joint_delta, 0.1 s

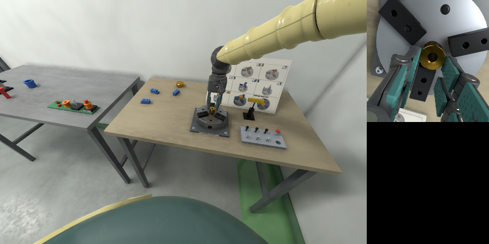R joints 136 -16 52 83 -31 -60 34, 626 336 108, 1 0 -100, -52 85 0, 30. Torso joints 530. Base. Head 44 44. Camera 110 57 523, 52 50 -69, 69 -72 0

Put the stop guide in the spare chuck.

R496498497503500508501470 B500500500
